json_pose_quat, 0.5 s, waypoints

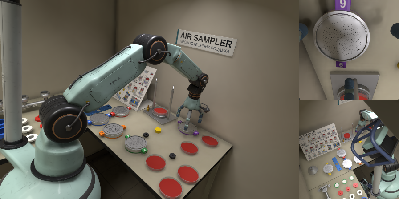R 555 -210 66, -1 1 -100, -71 71 1, 127, tips 0 -71 147, 62 36 147, -62 36 147. Base. Camera -297 -462 586, 77 47 -43, 56 -82 10
{"arm": {"position": [0.555, -0.210, 0.066], "rotation": [0.001, 0.382, -0.924, -0.005], "gripper": 0.127, "thumb": [0.000, -0.071, 0.147], "index": [0.062, 0.036, 0.147], "middle": [-0.062, 0.036, 0.147]}, "base": [0.000, 0.000, 0.000]}

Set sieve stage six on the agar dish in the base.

{"arm": {"position": [0.562, -0.218, 0.065], "rotation": [-0.001, 0.395, -0.919, -0.001], "thumb": [0.000, -0.071, 0.146], "middle": [-0.061, 0.036, 0.146]}}
